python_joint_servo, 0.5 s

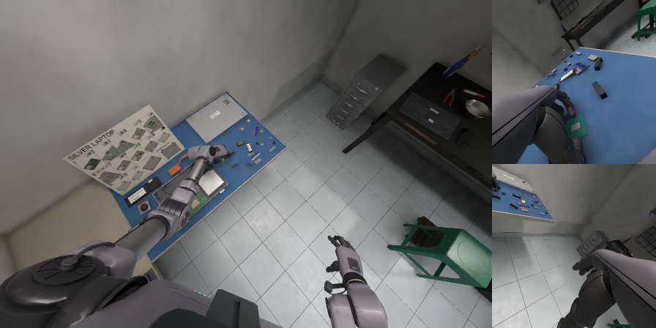R joints -52 27 136 1 -46 27, 230 -330 976, 0 0 -100, 100 0 0, 96, tips 15 -12 123, 26 105 124, 5 106 125, -16 106 122, -40 102 103. L joints 18 7 58 38 -49 -54, 532 272 799, 1 -1 -100, -82 57 -2, 20, tips 15 -21 108, 23 -68 109, 5 -44 74, -11 -40 66, -27 -37 59. Torso joints 622. Base. Head 19 69. Camera 213 18 1709, 34 12 -93, 32 -95 0
right.servo_j([-0.910, 0.479, 2.368, 0.011, -0.810, 0.469])
right.gripper.move(0.096)
right.move_thumb(0.015, -0.012, 0.123)
right.move_index(0.026, 0.105, 0.124)
right.move_middle(0.005, 0.106, 0.125)
right.move_ring(-0.016, 0.106, 0.122)
right.move_little(-0.040, 0.102, 0.103)
left.servo_j([0.309, 0.129, 1.010, 0.661, -0.852, -0.938])
left.gripper.move(0.020)
left.move_thumb(0.015, -0.021, 0.108)
left.move_index(0.023, -0.068, 0.109)
left.move_middle(0.005, -0.044, 0.074)
left.move_ring(-0.011, -0.040, 0.066)
left.move_little(-0.027, -0.037, 0.059)
torso.move(0.622)
base.move(0.000, 0.000, 0.000)
head.move(0.328, 1.200)

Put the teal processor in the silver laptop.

right.servo_j([-0.912, 0.483, 2.368, 0.009, -0.809, 0.474])
left.servo_j([0.308, 0.128, 1.009, 0.663, -0.849, -0.940])
left.gripper.move(0.004)
left.move_thumb(0.015, -0.026, 0.107)
left.move_index(0.022, -0.063, 0.107)
left.move_middle(0.005, -0.044, 0.069)
left.move_ring(-0.011, -0.040, 0.061)
left.move_little(-0.027, -0.037, 0.056)
